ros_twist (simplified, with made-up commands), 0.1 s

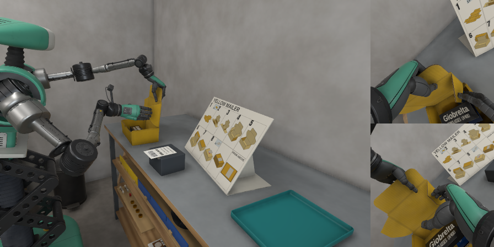R 590 -64 955, 76 60 -26, 62 -78 0, 78, tips 15 0 125, 21 93 126, 4 93 125, -13 94 121, -28 94 107. L 685 -61 1000, -9 1 -100, -99 15 9, 0, tips 15 -39 124, 21 -51 126, 4 -51 124, -12 -50 122, -28 -49 109. Base. Camera 162 -1105 1224, 54 79 -29, 83 -55 4

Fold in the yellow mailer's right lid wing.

right_twist: {linear: {x: 0.037, y: 0.038, z: -0.009}, angular: {x: -0.01, y: 0.00, z: -0.12}}
right_gripper: {position: 0.077}
right_thumb: {thumb_x: 0.000, thumb_y: 0.000, thumb_z: 0.000}
right_index: {index_x: 0.000, index_y: 0.000, index_z: 0.000}
right_middle: {middle_x: 0.000, middle_y: 0.000, middle_z: 0.000}
right_ring: {ring_x: 0.000, ring_y: 0.000, ring_z: 0.000}
right_little: {little_x: 0.000, little_y: 0.000, little_z: 0.000}
left_twist: {linear: {x: 0.000, y: 0.000, z: 0.000}, angular: {x: 0.00, y: 0.00, z: 0.00}}
left_gripper: {position: 0.000}
left_thumb: {thumb_x: 0.000, thumb_y: 0.000, thumb_z: 0.000}
left_index: {index_x: 0.000, index_y: 0.000, index_z: 0.000}
left_middle: {middle_x: 0.000, middle_y: 0.000, middle_z: 0.000}
left_ring: {ring_x: 0.000, ring_y: 0.000, ring_z: 0.000}
left_little: {little_x: 0.000, little_y: 0.000, little_z: 0.000}
cmd_vel: {linear: {x: 0.000, y: 0.000}, angular: {z: 0.00}}
